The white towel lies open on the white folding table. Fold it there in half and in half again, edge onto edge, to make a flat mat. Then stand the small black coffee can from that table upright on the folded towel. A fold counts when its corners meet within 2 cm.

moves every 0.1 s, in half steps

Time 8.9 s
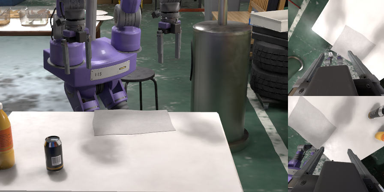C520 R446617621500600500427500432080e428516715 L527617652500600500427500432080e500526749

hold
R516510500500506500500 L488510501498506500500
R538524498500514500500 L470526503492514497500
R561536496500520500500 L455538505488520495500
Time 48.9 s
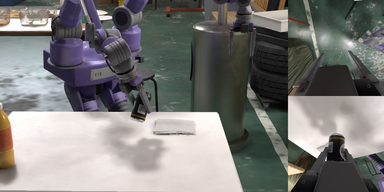C520 R504650609534590527426508567051e448542673 L610632721500600500400500502080e525530764

R572494542531508477500
R570494542529508477500
R570494542529508477500
R568496542531508477500
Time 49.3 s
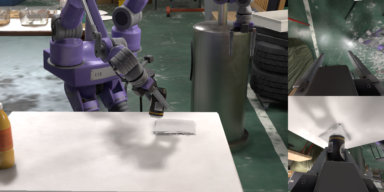C520 R520648618550575542432505573051e451548669 L610632721500600500400500502080e525530764

R566500537529508477500
R557510532524506480500
R545518527518506486500
R530526517511504491500
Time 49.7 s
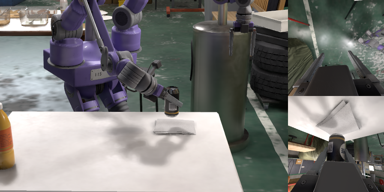C520 R532650625562559552436501577051e455555666 L610632721500600500400500502080e525530764

R515528508
R506518503500500500500
R502506500
hold
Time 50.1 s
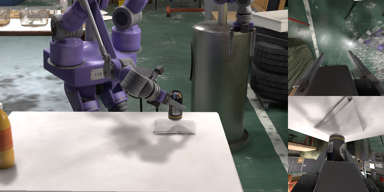C520 R535654626563557552436500577051e457559665 L610632721500600500400500502080e525530764

hold
R498512500
R498526500
R500528500
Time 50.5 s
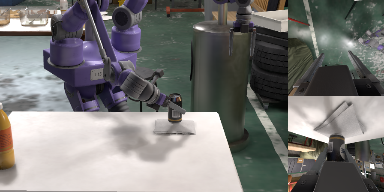C520 R535657627563557552436500577051e457561664 L610632721500600500400500502080e525530764

R500524500
R500518500
R500514500
R500508500
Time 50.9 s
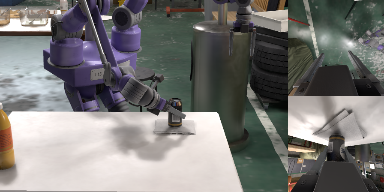C520 R535662626563557552436500577051e458564662 L610632721500600500400500502080e525530764

hold
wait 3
R500500500500500500529
hold
hold
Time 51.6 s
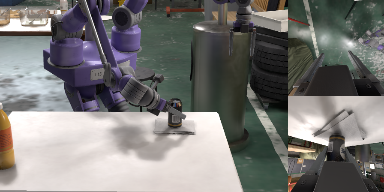C520 R535662626563557552436500577062e458564662 L610632721500600500400500502080e525530764

hold
hold
hold
R494496495
R480482484
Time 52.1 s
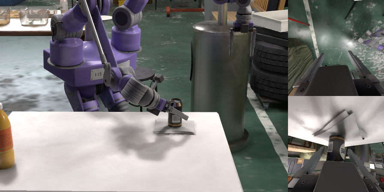C520 R534662626563557552436500577080e458564662 L610632721500600500400500502080e525530764

R465468470
R452454461
R448444456
R452438459
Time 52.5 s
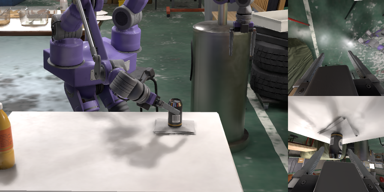C520 R526654620563557552436500577080e452559662 L610632721500600500400500502080e525530764

R459436465
R467436474
R476442481
R482450484
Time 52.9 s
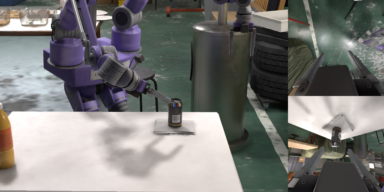C520 R517639612563557552436500577080e447553663 L610632721500600500400500502080e525530764

R487462489
R494480495
hold
hold
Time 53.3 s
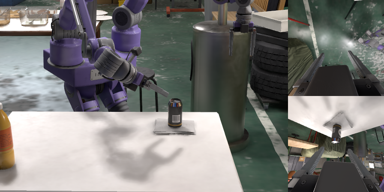C520 R516633611563557552436500577080e446551664 L610632721500600500400500502080e525530764

hold
hold
hold
hold
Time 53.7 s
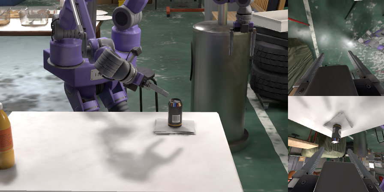C520 R516633611563557552436500577080e446551664 L610632721500600500400500502080e525530764

hold
hold
hold
hold
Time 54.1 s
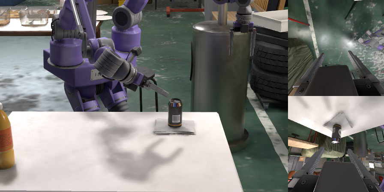C520 R516633611563557552436500577080e446551664 L610632721500600500400500502080e525530764

done
